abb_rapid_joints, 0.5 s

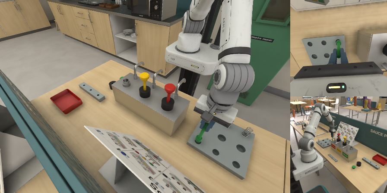R joints -33 44 91 0 45 33, 559 322 133, 0 0 -100, 0 -100 0, 11. Torso joints 580. Base. Camera 903 322 556, -55 -46 -70, -63 78 -2
MoveAbsJ [-32.8,44.0,91.0,0.0,44.9,33.0], vmax, fine, tool0;
g_MoveTo 10.7;
Set_torso [580.0];
Set_base [0.0,0.0,0.0];

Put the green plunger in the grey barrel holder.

MoveAbsJ [-32.9,44.9,90.6,0.0,44.4,33.1], vmax, fine, tool0;
g_MoveTo 0.0;
